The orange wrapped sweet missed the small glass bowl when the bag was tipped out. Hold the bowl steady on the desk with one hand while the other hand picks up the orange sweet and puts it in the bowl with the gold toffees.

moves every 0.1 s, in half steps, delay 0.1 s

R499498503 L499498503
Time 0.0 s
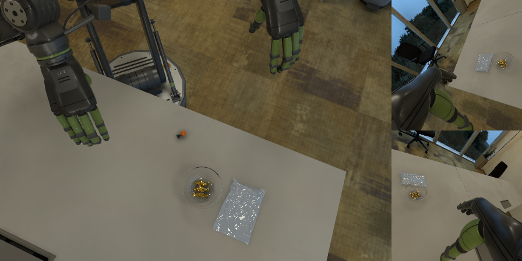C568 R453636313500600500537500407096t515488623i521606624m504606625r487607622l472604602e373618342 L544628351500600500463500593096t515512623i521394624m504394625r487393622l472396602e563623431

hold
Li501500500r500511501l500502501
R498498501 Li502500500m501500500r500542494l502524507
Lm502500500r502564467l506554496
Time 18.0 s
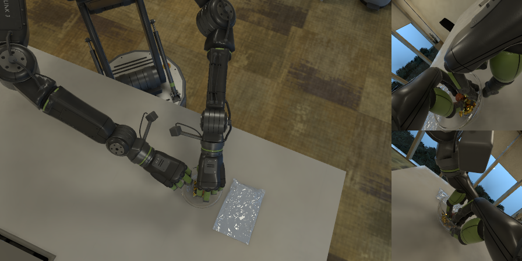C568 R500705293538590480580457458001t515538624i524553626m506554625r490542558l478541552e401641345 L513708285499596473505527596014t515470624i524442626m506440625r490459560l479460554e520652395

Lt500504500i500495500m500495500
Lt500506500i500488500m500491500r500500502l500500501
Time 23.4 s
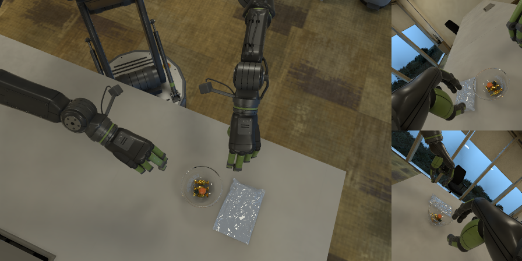C568 R480682300538590480580457457034t515522624i523571626m506571625r490540566l479539559e372632343 L532680302499596473505527596028t515475624i524432626m506431625r490460566l479461560e548643413

hold
hold
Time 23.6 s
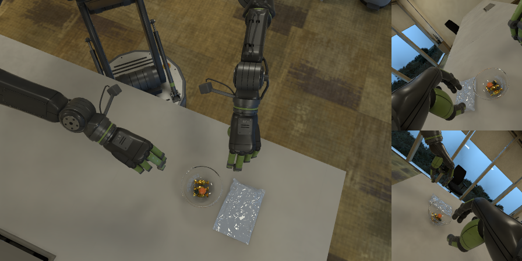C568 R479682300538590480580457458034t515522624i523571626m506571625r490540566l479539559e371632343 L532680302499596473505527596028t515475624i524432626m506431625r490460566l479461560e548643413

hold
hold
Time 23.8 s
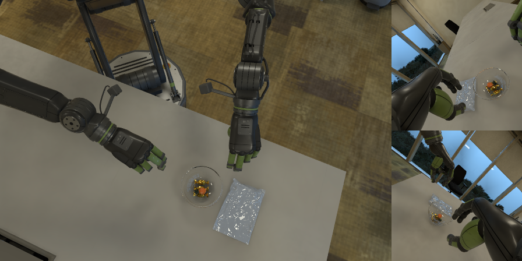C568 R479682300538590480580457458034t515522624i523571626m506571625r490540566l479539559e371632343 L532680302499596473505527596028t515475624i524432626m506431625r490460566l479461560e548643413

hold
hold
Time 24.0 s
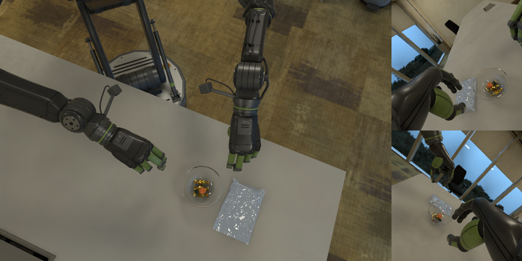C568 R479682300538590480580457458034t515522624i523571626m506571625r490540566l479539559e371632343 L532680302499596473505527596028t515475624i524432626m506431625r490460566l479461560e548643413

hold
hold
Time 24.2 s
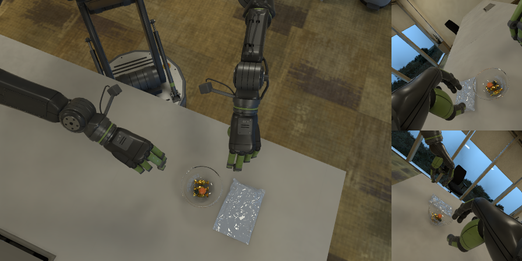C568 R479682300538590480580457458034t515522624i523571626m506571625r490540566l479539559e371632343 L532680302499596473505527596028t515475624i524432626m506431625r490460566l479461560e548643413

hold
hold
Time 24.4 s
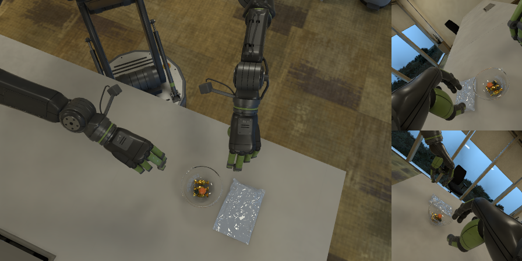C568 R479682300538590480580457458034t515522624i523571626m506571625r490540566l479539559e371632343 L532680302499596473505527596028t515475624i524432626m506431625r490460566l479461560e548643413

done
